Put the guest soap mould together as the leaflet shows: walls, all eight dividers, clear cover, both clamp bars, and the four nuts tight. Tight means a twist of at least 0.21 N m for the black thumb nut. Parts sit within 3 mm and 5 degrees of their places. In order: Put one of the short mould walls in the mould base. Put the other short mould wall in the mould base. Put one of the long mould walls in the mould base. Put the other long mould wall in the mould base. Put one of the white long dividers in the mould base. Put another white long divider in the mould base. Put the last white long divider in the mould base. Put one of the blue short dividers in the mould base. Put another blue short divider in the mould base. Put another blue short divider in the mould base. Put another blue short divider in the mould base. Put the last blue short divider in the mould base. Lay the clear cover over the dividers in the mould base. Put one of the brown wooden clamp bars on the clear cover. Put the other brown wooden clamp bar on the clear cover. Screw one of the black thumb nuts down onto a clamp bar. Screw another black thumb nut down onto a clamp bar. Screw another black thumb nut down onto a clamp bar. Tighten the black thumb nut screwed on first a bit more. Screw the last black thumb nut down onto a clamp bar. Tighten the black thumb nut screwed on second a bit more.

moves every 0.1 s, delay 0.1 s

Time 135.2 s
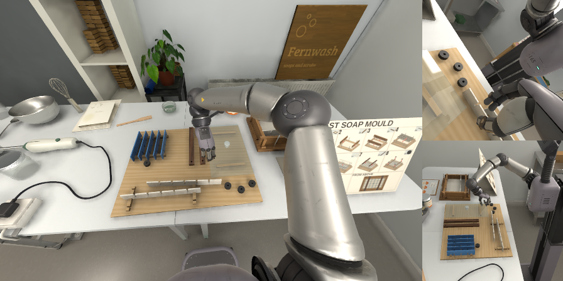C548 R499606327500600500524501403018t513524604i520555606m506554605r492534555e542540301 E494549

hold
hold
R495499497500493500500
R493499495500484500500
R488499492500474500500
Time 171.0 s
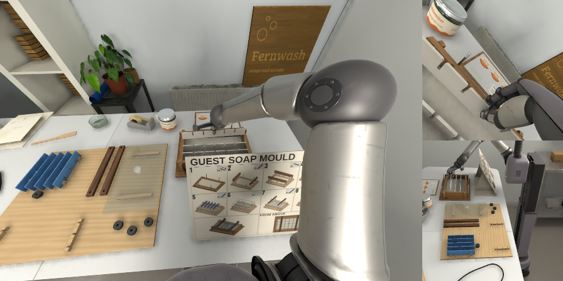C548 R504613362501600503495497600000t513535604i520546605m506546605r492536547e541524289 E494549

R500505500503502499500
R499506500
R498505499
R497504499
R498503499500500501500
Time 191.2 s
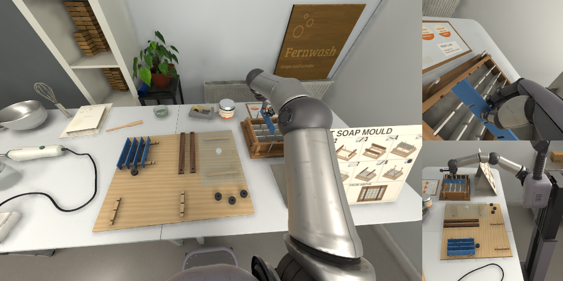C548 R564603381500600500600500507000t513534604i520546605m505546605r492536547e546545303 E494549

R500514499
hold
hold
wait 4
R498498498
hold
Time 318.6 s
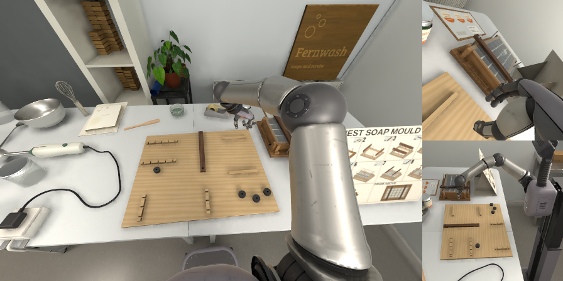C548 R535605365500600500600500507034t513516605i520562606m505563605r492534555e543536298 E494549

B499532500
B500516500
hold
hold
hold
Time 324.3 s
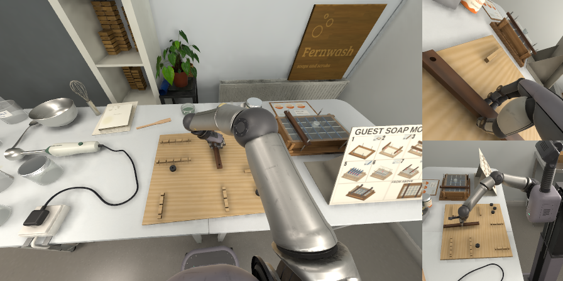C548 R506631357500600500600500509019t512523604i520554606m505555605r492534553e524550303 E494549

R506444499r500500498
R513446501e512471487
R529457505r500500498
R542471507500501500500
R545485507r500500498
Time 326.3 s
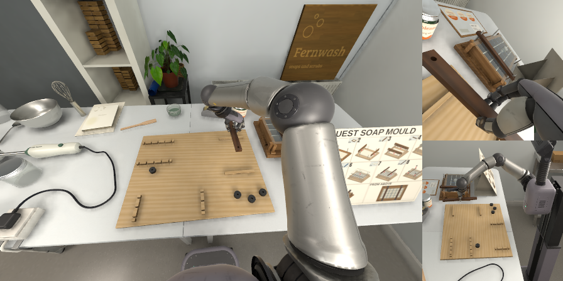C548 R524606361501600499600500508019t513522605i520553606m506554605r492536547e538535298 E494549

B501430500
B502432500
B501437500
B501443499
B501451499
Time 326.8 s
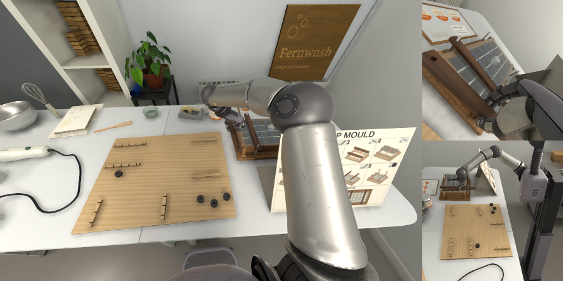C548 R524607361500600499600500508019t513522605i520553606m506554605r492536547e537535298 E494549

B501461500
B500473500
B500485500
B501492500
B503486500
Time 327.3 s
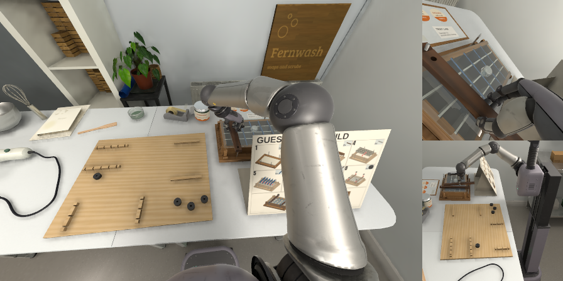C548 R523607360500600499600500508019t513522605i520553606m506554605r492536547e536535298 E494549

B507471500
B510455500
B513446500
R506501501500500501500 B513442500
B513446500
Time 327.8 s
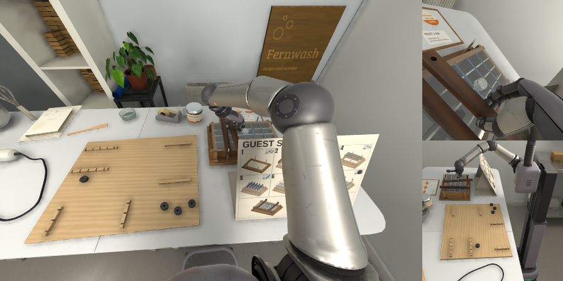C548 R525606361500600500600500508019t513522605i520553606m506554605r492536547e538535298 E494549

B510454500
B507468500
B504484500
hold
hold
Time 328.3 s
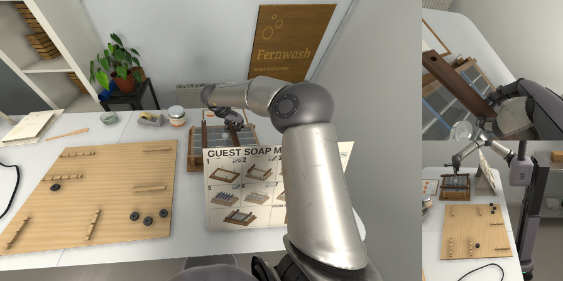C548 R523607360500600500600500508019t513522605i520553606m506554605r492536547e535535297 E494549

hold
hold
hold
hold
hold
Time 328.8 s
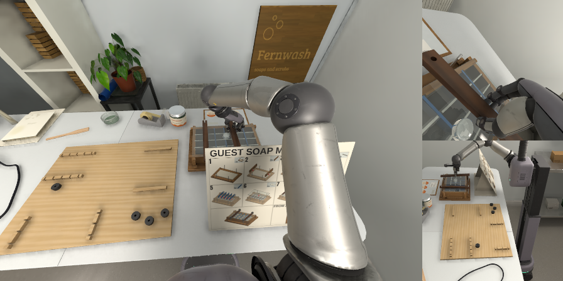C548 R524607361500600500600500508019t513522605i520553606m506554605r492536547e538535298 E494549

hold
hold
hold
R509499500
R519499501
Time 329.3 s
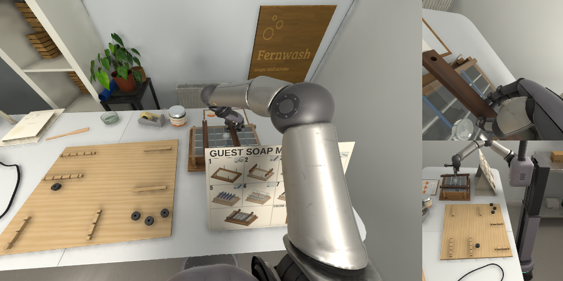C548 R524607361500600500600500508019t513522605i520553606m506554605r492536547e538535298 E494549

R533499502500501500500
R539500502
R535502502
R526505501500501500500
R513505500
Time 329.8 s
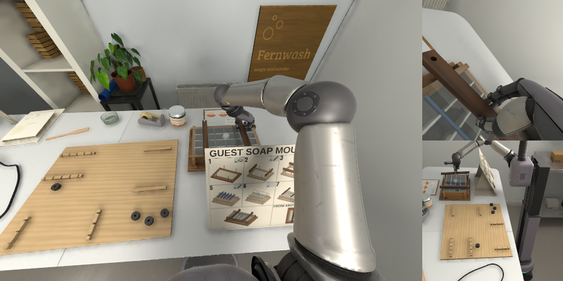C548 R536607362500600499600500507019t513522605i520553606m506554605r492536547e545534297 E494549

hold
hold
R499499499
hold
R499499499501500500500
R501500497503501500500
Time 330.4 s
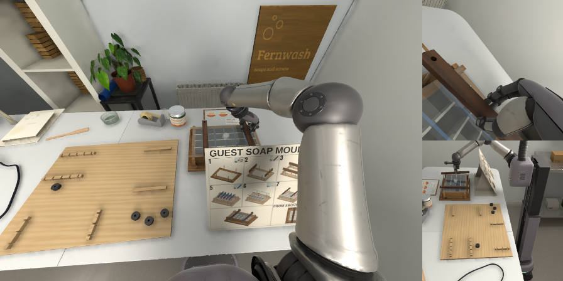C548 R540609362500600499600500506019t513522605i520553606m506554605r492536547e547535297 E494549

R502502495506502499500
R503504494506502499500
R502505495
R501505497503501500500
R500505498
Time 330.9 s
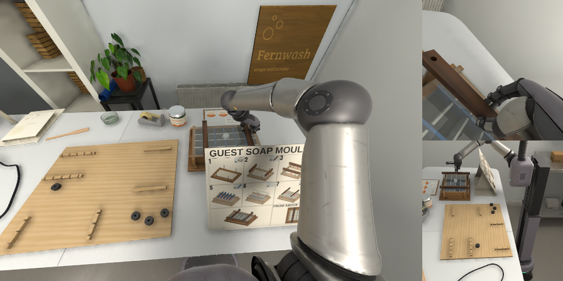C548 R541610361501600505600499504019t513522605i520553606m506554605r492536547e548533296 E494549

R499506499501500500500m499493498
R499506499
R499505499
hold
hold
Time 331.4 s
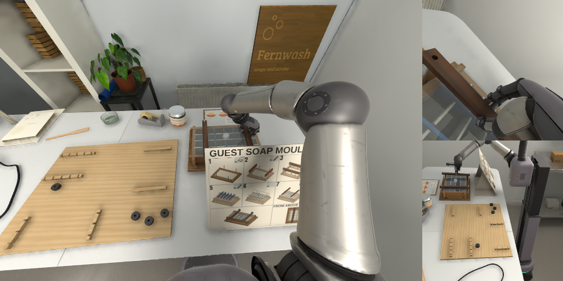C548 R541613361500600507600499504019t513522605i520553606m505554605r492536547e548534297 E494549

hold
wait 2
R499504499
R498510499
R498514499499500500500
R498513499
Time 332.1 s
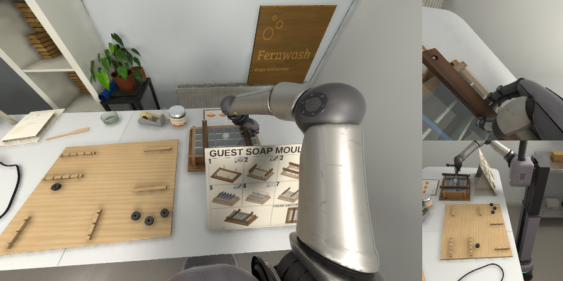C548 R541615361500600507600499504019t513522605i520553606m505554605r492536547e548535297 E494549

R499508500
R499504499
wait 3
Rt501510497i499494498m500496498
Rt500501500i500500501m500499500
Rt500498500i500502500m500502500
R499498499t500498500i500503500m500503500
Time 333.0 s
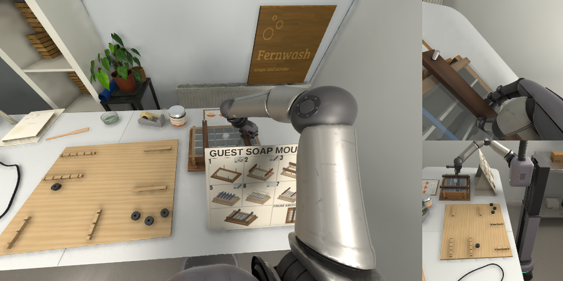C548 R541618361501600506600499504021t513521605i520554607m505555605r492536547e548537299 E494549

R499487499t500497500i500504499m500504500
R497474498t500493500i500511499m500508500r500499502
R485464495t500495500i500508499m500506500r500499504
R470464489499499500500t500498500i500505500r500499504
R452475483498498500500r500499505e476487493
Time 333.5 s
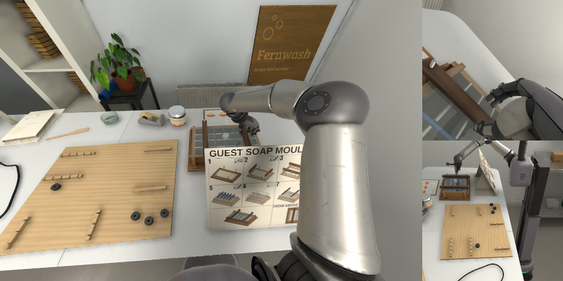C548 R539610360500600506600500504036t512515605i520564606m505563605r492535549e548534296 E494549

R441487480497498500500i500499500r500499504e468492496
R434496478497498500500r500499504
R432499478497498500500
R434499478498498500500
R439499479498497500500
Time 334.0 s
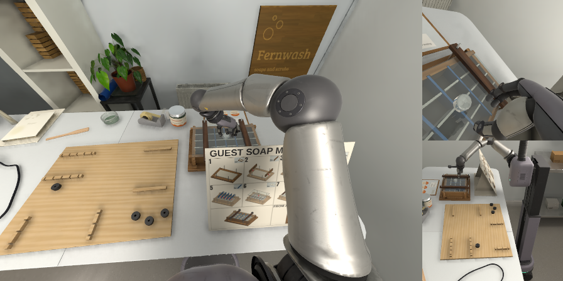C548 R514605352500600502600500507035t513516605i520563606m505563605r492534555e535531295 E494549

R449499482498498501500
R461499486498498501500
R477499492
R489500496
hold
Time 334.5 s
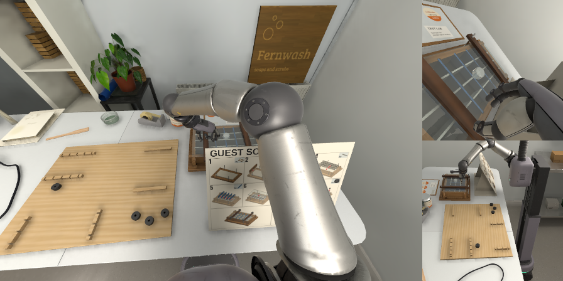C548 R496605346500600500599500510035t513516605i520563606m505563605r492534555e524533295 E494549

hold
R500499499
hold
B496506500
B489517500
B480529500
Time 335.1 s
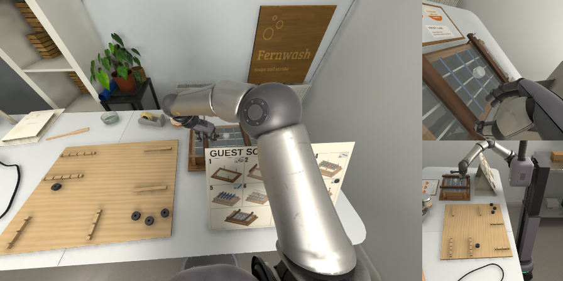C548 R495605345499600500599501510035t513516605i520563606m505563605r492534555e523533294 E494549

B473540500
B468548500
B465553500
B463553500
B464551500
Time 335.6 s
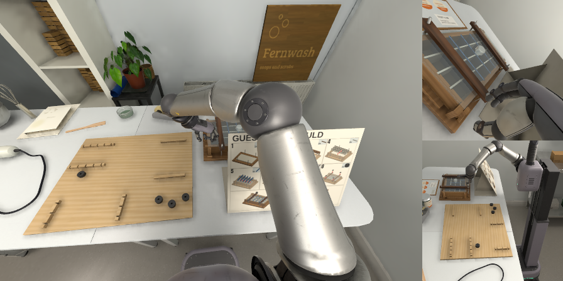C548 R495605345500600500599500510035t513516605i520563606m505563605r492534555e523533294 E494549

B468547500
B474539500
B481529500
B489516500
hold
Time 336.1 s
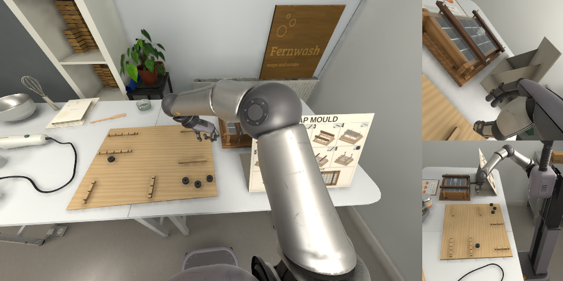C548 R496605346500600500599500510035t513516605i520563606m505563605r492534555e525534296 E494549

hold
hold
hold
hold
hold
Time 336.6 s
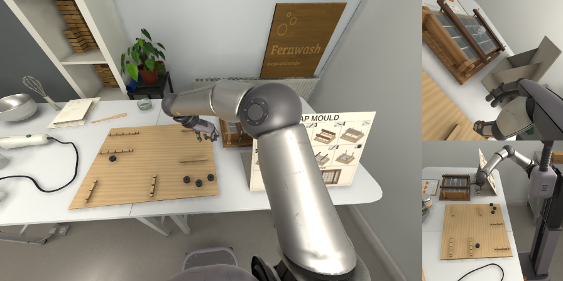C548 R495605345499600500599501510035t513516605i520563606m505563605r492534555e523533294 E494549

hold
hold
R502499488
R504499474
R506499457
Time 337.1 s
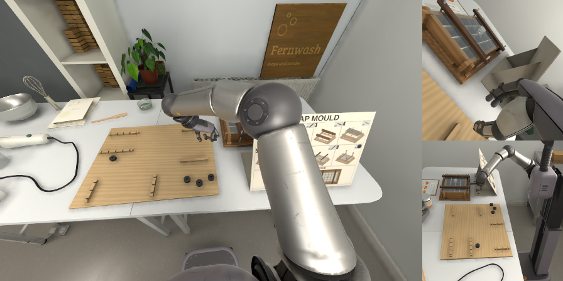C548 R496605345500600500599500510035t513516605i520563606m505563605r492534555e523533294 E494549

R508499447
R508504443
R508510446
R507519458
R504527471e496499498
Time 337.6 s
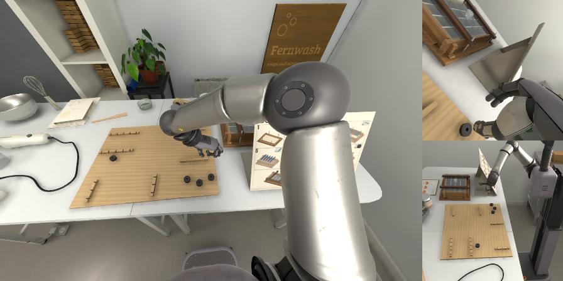C548 R499607325499600500599501510035t513516605i520563606m505563605r492534555e530524288 E494549

R502534484
R501538492
R500536497
R500531498
R500519499
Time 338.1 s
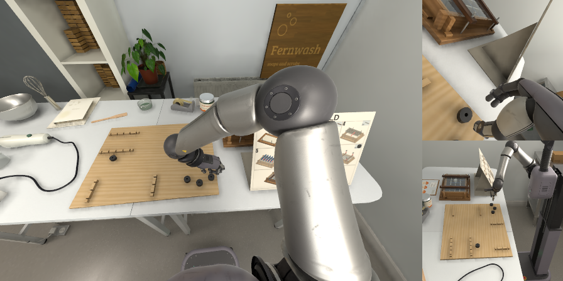C548 R500620317500600500599500510035t513516605i520563606m505563605r492534555e527526290 E494549

R500509499
hold
hold
hold
R500508501t500498500i500502500m500502500
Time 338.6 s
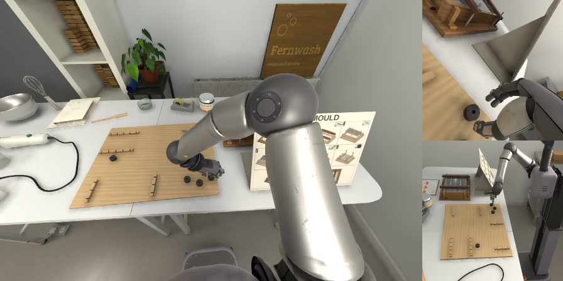C548 R500626317500600500599500510035t513516605i520563606m505563605r492534555e525529292 E494549

R500517503
R500523503
R499521502
R500514500
hold
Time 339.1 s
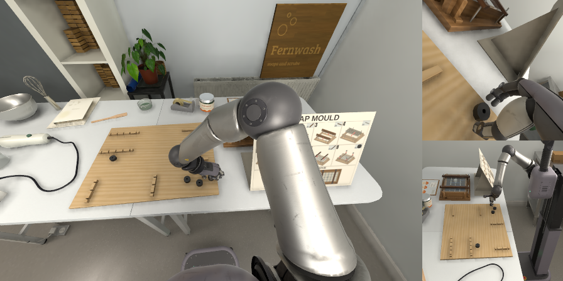C548 R501633318500600500599500510038t512514605i520565606m505565605r492534555e523533294 E494549

hold
hold
R499499499t500506500i500495500m500496500
Ri500494500m500495500
Rt500506500i500494500m500495500
Rt500505500i500494500m500495500
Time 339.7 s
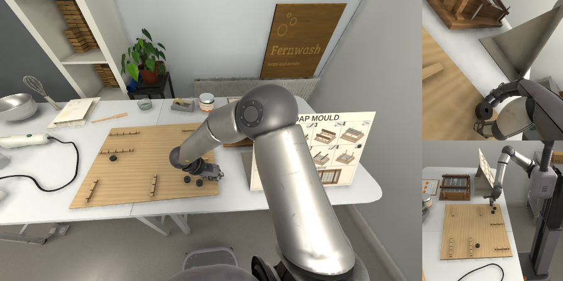C548 R501634318500600500599500510031t512518605i520561606m505562605r492534555e522534295 E494549

Rt500505500i500494500m500495500
Rt500505500i500494500m500495500
R500498499t500500499i499499500m500495500
R500490499m500495500
R500479499t500503499i499497499m500499500
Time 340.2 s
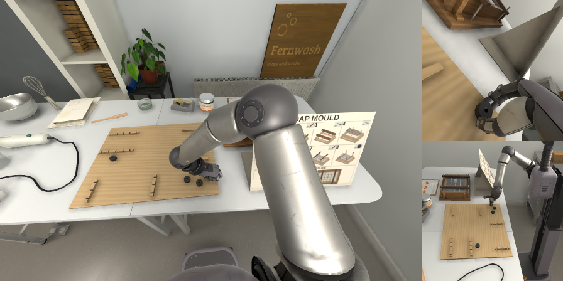C548 R500633318500600500599500510022t512521605i521556606m505555605r492534555e522534294 E494549

R500465499t501510499i500493499m500499499e510479487
R500456499t501515497i500491498m500497498r500500498
R500450498i499492498
R500450498m500495498r500500497
R500456499i498491498
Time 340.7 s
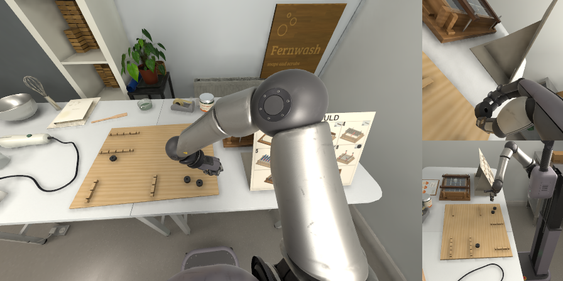C548 R501620318499600500599501510020t512523605i521555606m505554605r492534554e527526289 E494549

R500465500t502514496i498491497m500495498r500500498
R499479500t502515496i498490497r500500498
Rm500494498r500500498
Rr500500498
Rr500500498
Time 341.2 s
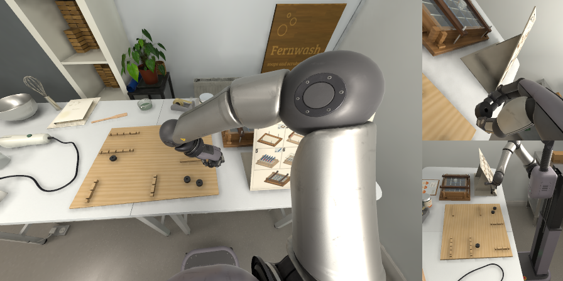C548 R501607317499600500599501510019t512523605i520555606m505554605r492534551e532521285 E494549

Rt502516496r500501498
hold
Rr500501499
Rt502516495r500501499
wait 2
R499500500
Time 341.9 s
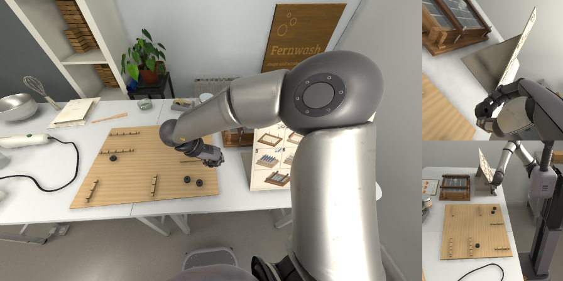C548 R501606317500600500599500510019t512523605i520556606m505554605r492535548e532521285 E494549

R496501501499499500500e502506506
R492501502499498499500e507515516
R489501505498497499500e514526527
R489500509e519535534
R493500514500500500500e522541534
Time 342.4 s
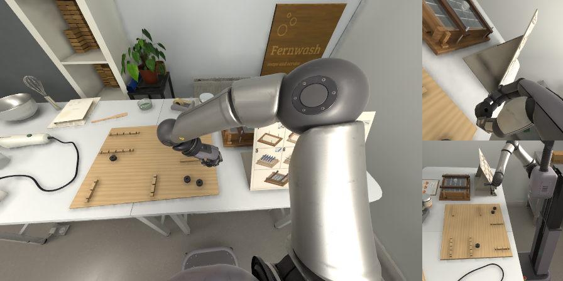C548 R499607318500600498599500512019t512523605i520556606m505554605r492535547e533524289 E494549

R497499516502502500500e521540529
R501499514502504500500e517533521
Re510520512
hold
hold
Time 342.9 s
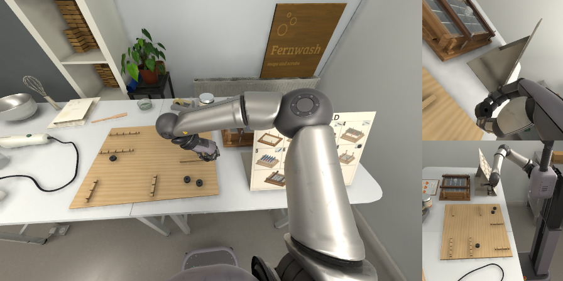C548 R497606324500600499600500510019t512523605i520556606m505554605r492535547e541539300 E494549

hold
hold
hold
B502498500
B509492500
B518484500
